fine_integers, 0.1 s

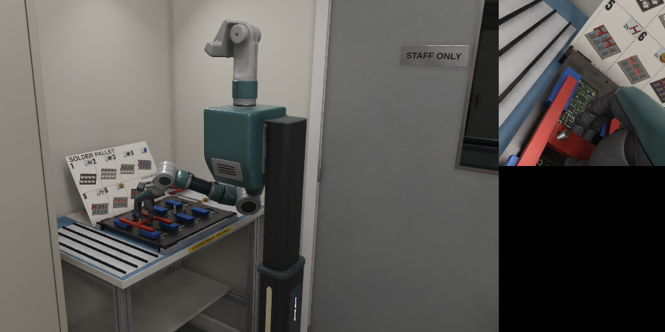R 495 6 59, 0 -1 -100, 100 -1 0, 21, tips 15 27 124, 24 63 125, 6 63 125, -10 42 56, -22 41 51. Base. Camera -653 1017 669, 54 -80 -26, -83 -56 2
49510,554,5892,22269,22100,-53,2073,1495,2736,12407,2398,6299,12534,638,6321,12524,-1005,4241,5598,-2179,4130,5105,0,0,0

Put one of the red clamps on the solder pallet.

49591,574,5855,22275,22097,-58,1897,1492,2626,12412,2376,6408,12543,652,6421,12525,-1017,4264,5563,-2112,4043,5186,14,-5,-2
